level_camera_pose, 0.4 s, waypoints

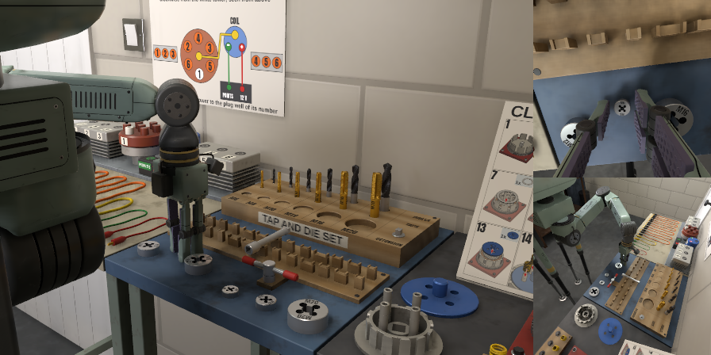R -140 394 866, 0 100 0, 70 0 -71, 29. Base. Camera 416, 0 30 95, 100 -1 0
R465599466500600500570500429029 B500500500

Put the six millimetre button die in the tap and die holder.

R465599466500600500570500429009
